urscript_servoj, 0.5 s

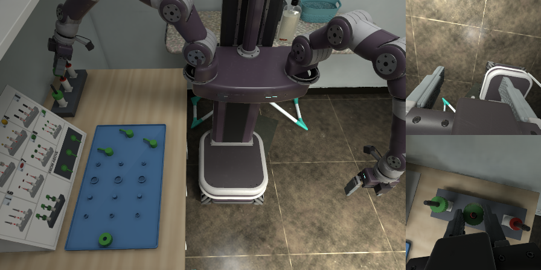R joints 101 26 28 74 38 31 -67, 28 -743 944, 22 -47 -86, -90 -44 0, 34. L joints 26 39 33 78 1 31 -27, 450 371 777, 0 0 -100, 0 -100 0, 94. Torso joints 650. Base. Camera 839 -182 1633, -59 0 -81, -1 100 1
servoj([1.7667, 0.4612, 0.4835, 1.2994, 0.6600, 0.5403, -1.1647]) # right
rq_move(164) # right
servoj([0.4543, 0.6731, 0.5732, 1.3571, 0.0126, 0.5377, -0.4651]) # left
rq_move(0) # left
set_torso([0.650])
set_base([0.000, 0.000, 0.0000])

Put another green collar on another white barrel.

servoj([1.7441, 0.5368, 0.4095, 1.2738, 0.4737, 0.5956, -0.9824]) # right
rq_move(180) # right
set_base([0.000, 0.000, 0.0005])
